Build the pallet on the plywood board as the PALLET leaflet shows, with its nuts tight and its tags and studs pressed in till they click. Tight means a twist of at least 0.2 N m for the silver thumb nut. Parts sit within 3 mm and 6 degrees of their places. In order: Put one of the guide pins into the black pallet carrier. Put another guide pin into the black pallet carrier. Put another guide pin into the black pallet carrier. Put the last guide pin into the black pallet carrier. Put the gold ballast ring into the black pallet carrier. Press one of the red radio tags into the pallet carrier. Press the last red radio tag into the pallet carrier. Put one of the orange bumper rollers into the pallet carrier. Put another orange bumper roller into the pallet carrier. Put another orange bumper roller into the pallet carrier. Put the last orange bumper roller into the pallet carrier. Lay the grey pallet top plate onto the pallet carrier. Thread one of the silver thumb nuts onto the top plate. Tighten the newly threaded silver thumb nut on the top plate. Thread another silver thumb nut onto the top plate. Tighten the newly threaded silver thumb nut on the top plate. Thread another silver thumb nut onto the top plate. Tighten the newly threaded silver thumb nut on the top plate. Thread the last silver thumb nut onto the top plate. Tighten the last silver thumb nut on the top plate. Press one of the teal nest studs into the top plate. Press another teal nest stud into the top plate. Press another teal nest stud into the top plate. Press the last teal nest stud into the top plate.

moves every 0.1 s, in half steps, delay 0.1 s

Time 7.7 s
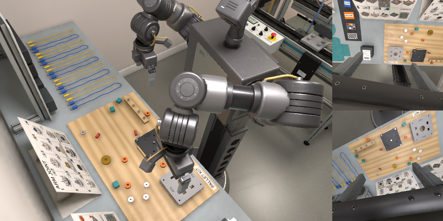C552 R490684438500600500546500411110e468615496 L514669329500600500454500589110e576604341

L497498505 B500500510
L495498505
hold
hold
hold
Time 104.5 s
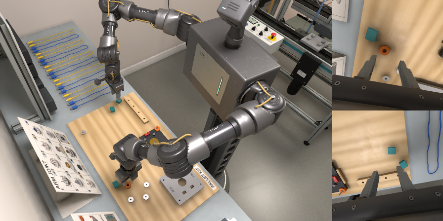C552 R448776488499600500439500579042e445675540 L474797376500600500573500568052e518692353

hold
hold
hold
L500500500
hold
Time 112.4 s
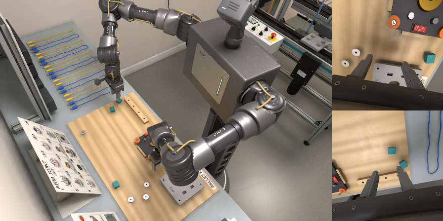C552 R448776488499600500439500579042e445675540 L515792391499600500582501558070e526689339

L565502418500494500500e571490419
L561506420500494500500
L546518439500494500500e569520444
L527530466e550540467
L510526486e526534486
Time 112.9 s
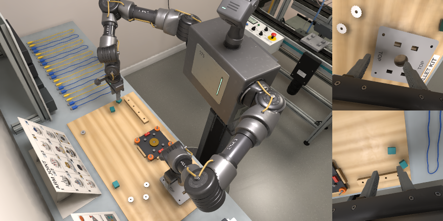C552 R448776488499600500439499579042e445675540 L529794373500600500579500562077e543692323

Le510516497
hold
L500500502
hold
L500506500
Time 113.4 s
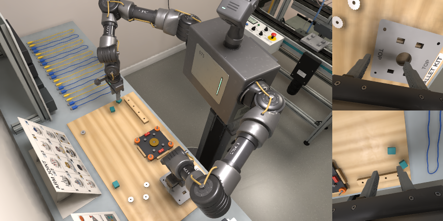C552 R448776489499600500439500579042e445675540 L530797373500600500579500562077e545694323

L492520499500502500500
L488532500
L490538501500502500500
L496534501500502500500
L500520500
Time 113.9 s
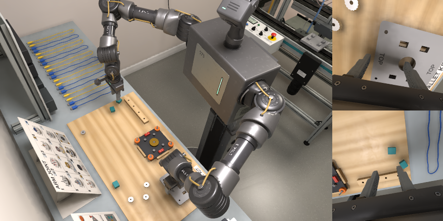C552 R448776488499600500439500579042e445675540 L528802373500600500579500561077e544698324

hold
hold
L500498500500500500460
L500500500500500500460
L500500500500500500460
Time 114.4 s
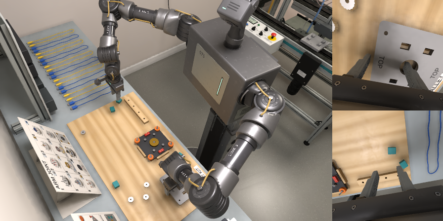C552 R448776488499600500439500579042e445675540 L528805372500600500580500561071e545700325

L502500500500500500460
L500500500500500500490
L500500500500500500490
L500500500500500500490
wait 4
L500482500
L498462502
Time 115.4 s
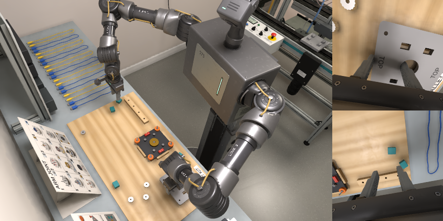C552 R448776488499600500439500579042e445675540 L528805372500600500580500561061e544700324

L490436516
L481424533e460442518
L464442560e438462545
L449474580e425488567
L441494591e423504580
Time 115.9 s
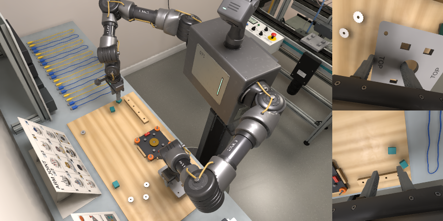C552 R448776488499600500439499579042e445675540 L523791381500600500580500561061e533691332

L439498594e426504588
L441498593502500500500e436506588
R502498500 L443498593e442504589
L443498593e448504590
L443498593e455506591
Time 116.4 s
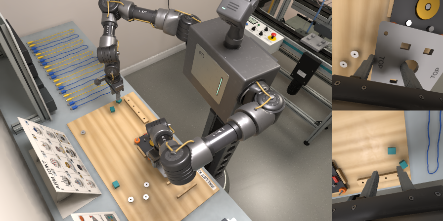C552 R448776488499600500439499579042e445675540 L507791404500600500579500561061e517693355

L441496593e461506593
L444498589e467506592
L456510571e477510576
L469518551
L485518524
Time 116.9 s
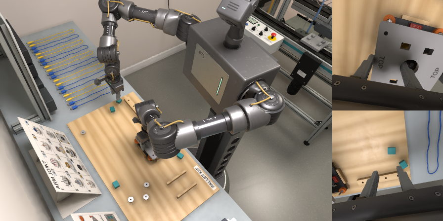C552 R448776489499600500439500579042e445675540 L493793425500600500579500561061e509695375

L495512507
L500506498
hold
hold
hold
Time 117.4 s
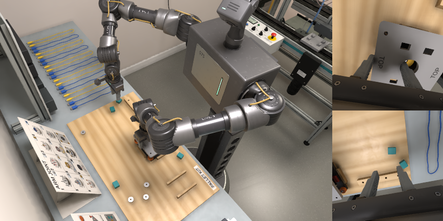C552 R448776488499600500439499579042e445675540 L492795427500600500580500561061e509697377

hold
L502500500
L502502500
L502506500
L502510500
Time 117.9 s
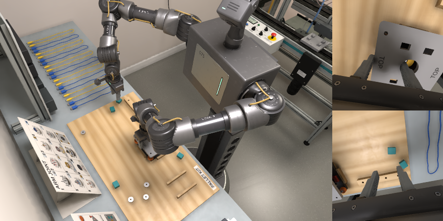C552 R448776488499600500439500579042e445675540 L492796427500600500580500561061e509697377

L502512500
L500510500
L500510500
L502510500
L502510500
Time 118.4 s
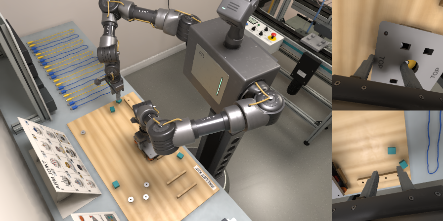C552 R448776488499600500439500579042e445675540 L492799427500600500580500561061e510699377

L500510500
L500510500
L502508500
L502504500
hold
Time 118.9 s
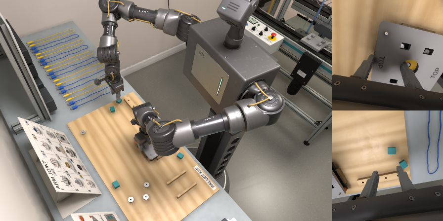C552 R448776488499600500439500579042e445675540 L492802427500600500580500561061e510701378

hold
L500500500500500500514
L500500500500500500515
hold
hold
hold
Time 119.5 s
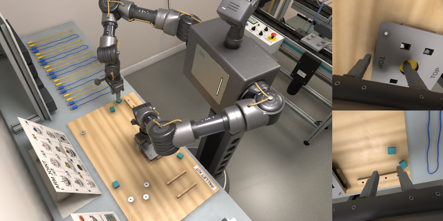C552 R448776488499600500439500579042e445675540 L492802427500600500580500561076e510702378

L500496500
L500482500
L501466494500500500495
L503456467
L503454437500500500488
L503470413e517462423
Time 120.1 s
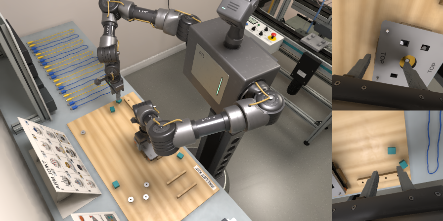C552 R448776489499600500439500579042e445675540 L492795423500600500580500561065e511696371

L505488398500500500493
L507500392
L505500394500500498493
L503500396
L505502394500500500495
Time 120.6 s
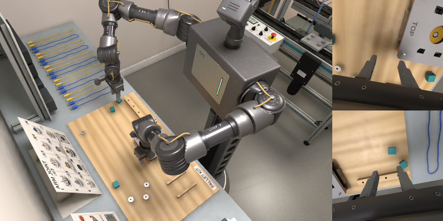C552 R448776488499600500439500579042e445675540 L494792397500600500580500560050e519691350

L506512400e541490435
L503524413
L502534445
L501538478
L500524498
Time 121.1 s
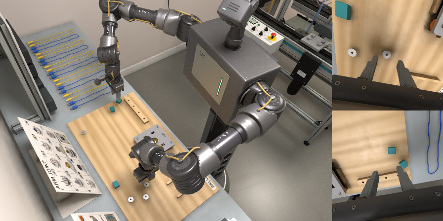C552 R448776488499600500439499579042e445675540 L495797377500600501580500560045e527693340

hold
L500500502
L502500500
hold
hold
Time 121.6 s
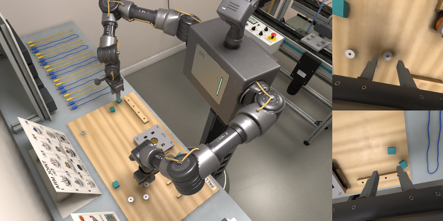C552 R448776488499600500439500579042e445675540 L495800377500600500580500560045e527694340

L500510500
L502522500
L502534500
L502540500
L502538500
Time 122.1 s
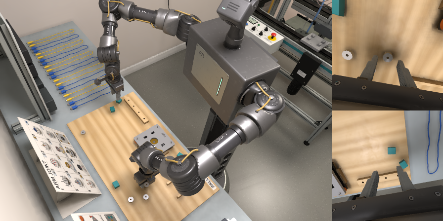C552 R448776488499600500439500579042e445675540 L495805377500600500580500561045e527698341

L500530500
hold
L500504500
hold
L502500500500500500460
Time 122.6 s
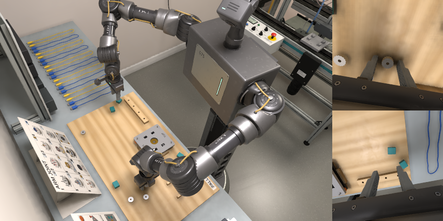C552 R448776488499600500439500579042e445675540 L495810377500600500580500560045e527701342

L500500500500500500460
L500500500500500500460
L500500500500500500465
hold
hold
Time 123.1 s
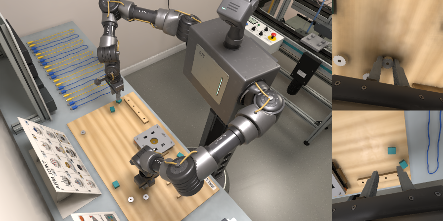C552 R448776488499600500439500579042e445675540 L495810377500600500580500560024e527701342

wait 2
L500480500
L500456500500496500500
L500432500500484500500e500450484
L501424504500470500500
L501430518500462500500
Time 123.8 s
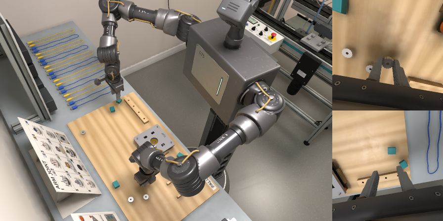C552 R448776488499600500439500579042e445675540 L495798377499600500573500569024e527693339

L505448536500460498500
L506472558500460498500
L507488574500458500500
L508498586500458500500
L511500587500460500500e466518557
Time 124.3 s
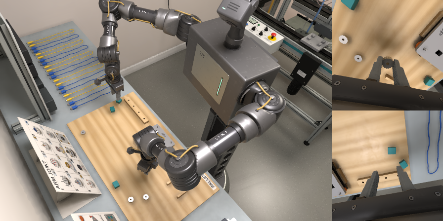C552 R448776488499600500439499579042e445675540 L496791390500600500547500588024e524692343

L511500587500460500500e468516557
L510502583502460500500e472522559
L508512570502466500500e479526552
L505522550500476500500
L504522526500488500500
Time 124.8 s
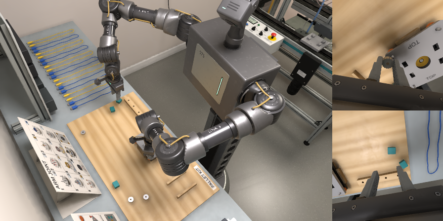C552 R448776488499600500439500579042e445675540 L498793411500600500514500599024e516698359

L503514510
L500506500
hold
hold
hold
hold
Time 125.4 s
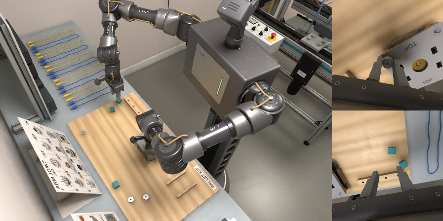C552 R448776488499600500439500579042e445675540 L499795412500600500512500599024e516700360

L500502500
L502506498
L502510500
L500510500
L500510500
